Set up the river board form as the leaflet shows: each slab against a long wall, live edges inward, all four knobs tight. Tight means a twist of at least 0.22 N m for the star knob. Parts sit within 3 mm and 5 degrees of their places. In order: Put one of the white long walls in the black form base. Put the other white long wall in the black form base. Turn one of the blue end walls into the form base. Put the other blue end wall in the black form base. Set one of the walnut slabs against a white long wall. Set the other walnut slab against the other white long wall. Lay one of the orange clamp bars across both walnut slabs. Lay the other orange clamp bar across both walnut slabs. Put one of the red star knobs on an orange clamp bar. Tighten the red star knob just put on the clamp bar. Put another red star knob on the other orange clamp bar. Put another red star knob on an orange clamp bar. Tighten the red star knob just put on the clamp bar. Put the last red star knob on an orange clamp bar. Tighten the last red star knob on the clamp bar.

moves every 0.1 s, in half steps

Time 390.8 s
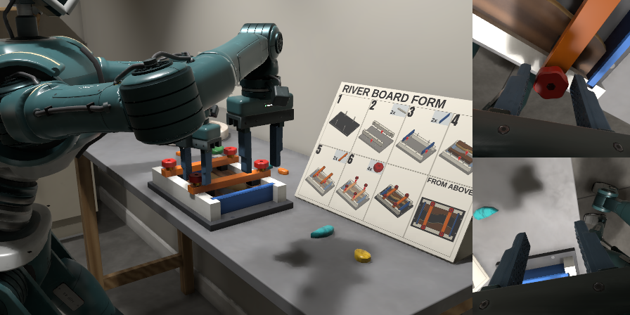C517 R507568464500600499416499446051e476525397 L475590515502600501583499445046e462541588

L500500500500400500500
L499500498500400500500
L500500500500400500500
L500500500500398500500
L500500500500398500500
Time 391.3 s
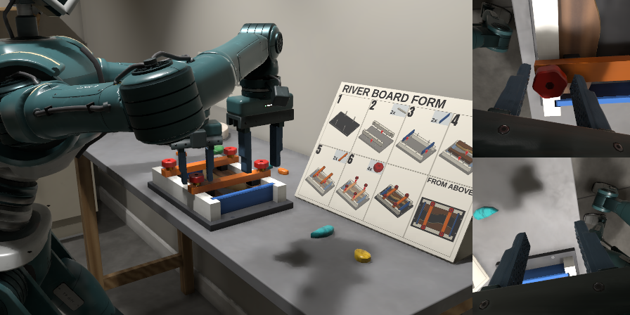C517 R507568464500600499416499446051e476525397 L474590516501600502593499537046e462543588

L500502500500398500500e500500500
L500502500500400500500
L500500500500400500500
L500498500500400500500
L500500500500398500500
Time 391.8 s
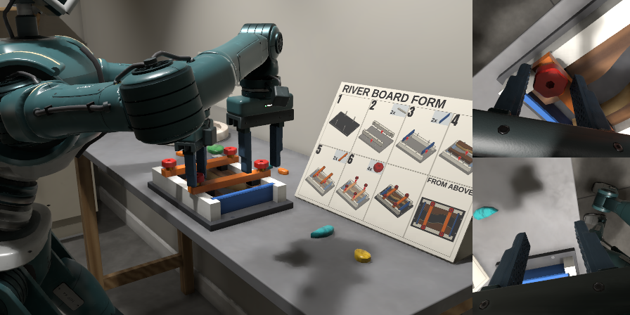C517 R507568464500600499416499446051e476525397 L473590515499600502523499597046e462544588

L500500500500398500500
L500500500500398500500
L499500498500400500500e500502500
L499500498500400500500
L500500500499398498500
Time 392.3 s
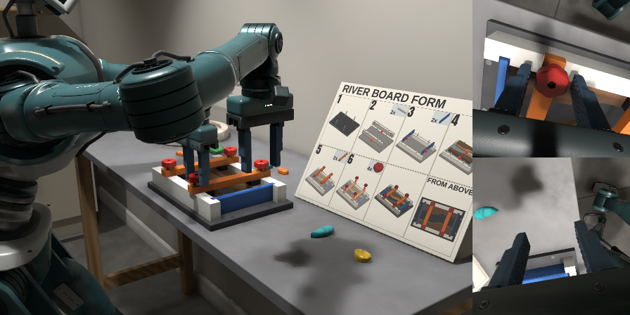C517 R507568464500600499416499446051e476525397 L472590513498600500433499574046e462545587

L500500500499398498500
L500500500500422500500
L500500500500464500500
L500500500500492500500
hold
L500500500500500500496
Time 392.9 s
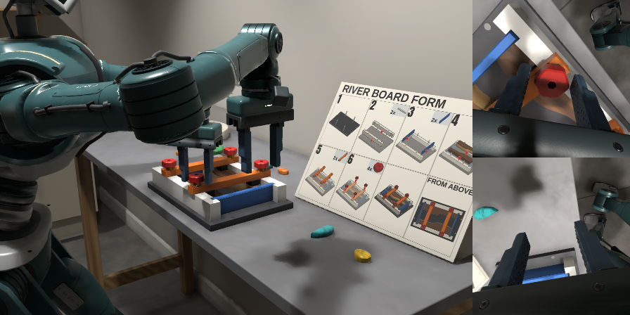C517 R507568464500600499416499446051e476525397 L473590513499600499407499537046e462547587

hold
L500500500500500500496
L500500500500502500496
hold
L500500500500500500496
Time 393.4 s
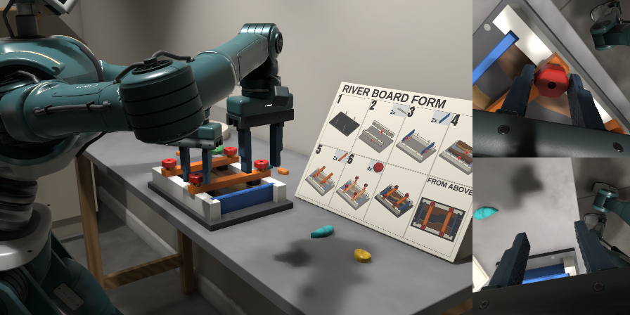C517 R507568464500600499416499446051e476525397 L473590513499600499407499538038e462547587

hold
L500500500500500500496
hold
L500500500500500500496
L500500500500500500505
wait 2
L500500500500542500500
L502500499500586500500
L500500500500600500500e501486502
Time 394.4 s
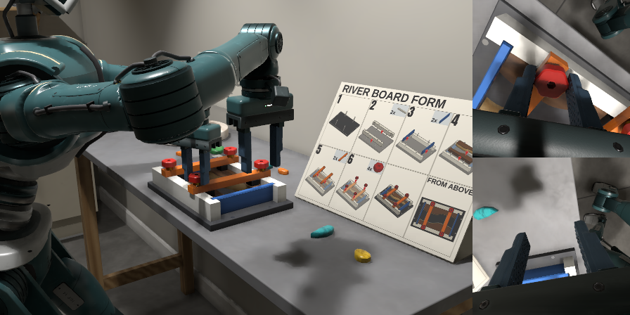C517 R507568464500600499416499446051e476525397 L472590513498600500424499565034e462547587

L500500500500600500500
L500500500500600500500
L500500500501602502500
L500500500501602502500
L500500500500602500500
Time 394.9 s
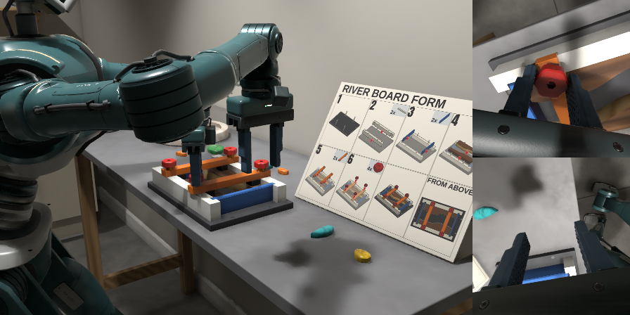C517 R507568464500600499416499446051e476524397 L472590514499600501500499600034e462544588

L501500502500600500500
L501500502500600500500
L501500502500602500500e501488502
L501500502500602500500
L501500504500600500500
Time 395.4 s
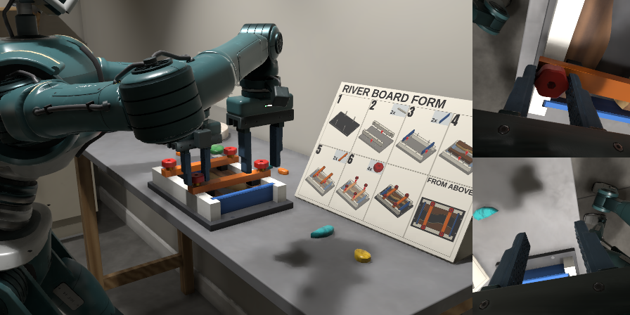C517 R507568464500600499416499446051e476525397 L474590515500600502587499549034e462543588

L501500504500602500500
L501500504500602500500
L501500504502600499500
L501500504502600499500
L501500504502602499500e501490502
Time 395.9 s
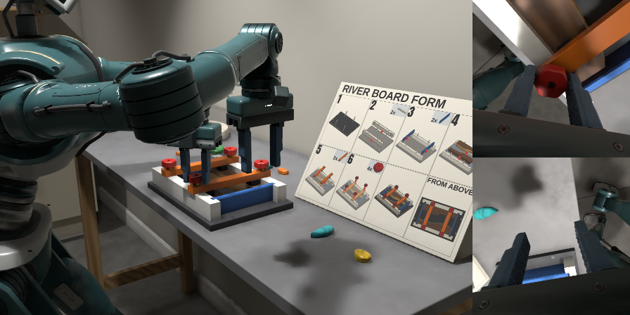C517 R507568464500600499416499446051e476525397 L475590515502600501590499456034e462542588

L501500504502600499500
L503500503502600499500
L503500503500602500500
L503500503500602500500
L503500503502600499500e500492500
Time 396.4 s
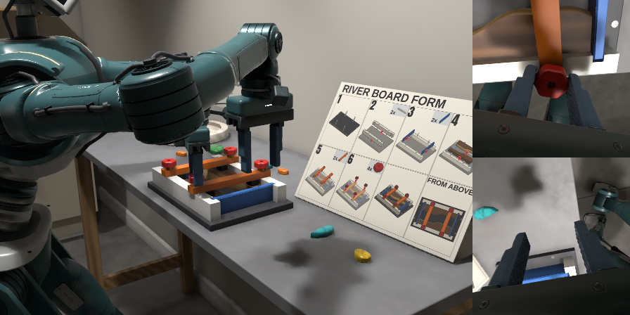C517 R507568464500600499416499446051e476525397 L475590514501600499515499401034e462541588

L502500501502600499500
L502500501500600500500
L502500501500602500500
L502500501500602500500
L502500501500594500500
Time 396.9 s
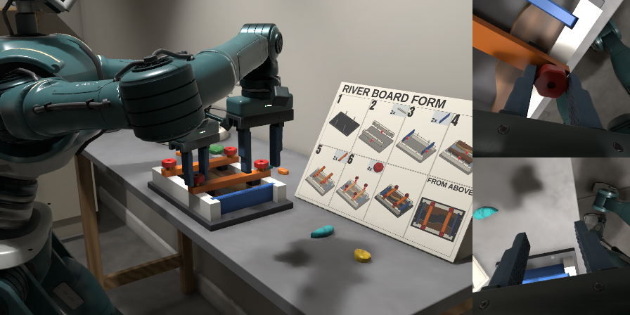C517 R507568464500600499416499446051e476524397 L475590512500600498434499424034e462540588

L502500501500558500500
hold
hold
L502500501500500500500
hold
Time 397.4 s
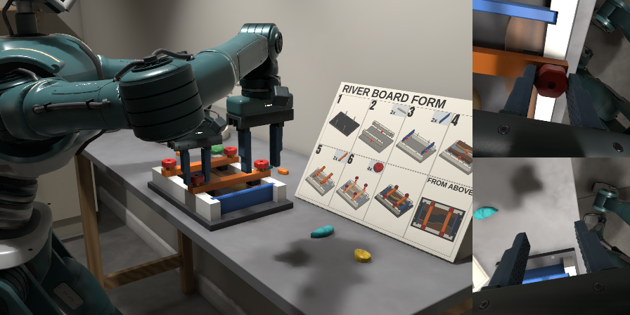C517 R507568464500600499416499446051e476524397 L474590512500600499412499452034e462540588

hold
L502500501500498500514
L502500501500498500512
hold
hold
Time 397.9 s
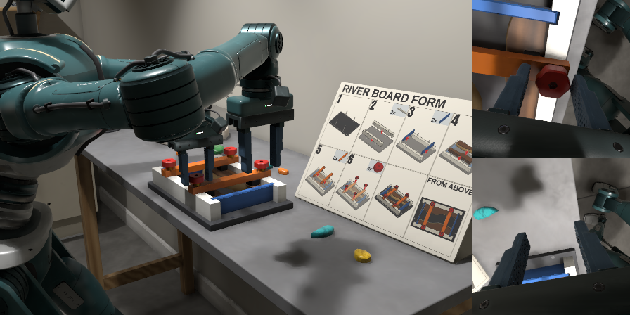C517 R507568464500600499416499446051e476524397 L474590513500600499412499452046e462540588

L499498498500492500500
L500500500500458500500e500496500
L500500500500422500500
L500500500500406500500
L500500500500402500500
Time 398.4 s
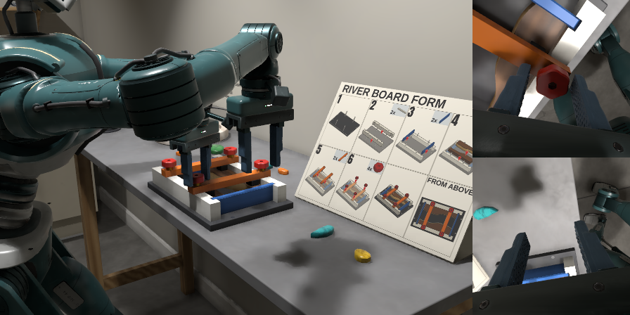C517 R507568464500600499416499446051e476524397 L475590513500600499446499416046e462540588

L500500500500402500500e500500500
L498500501500402500500
L498500501502402499500
L500500500502402499500
L500500500500400500500
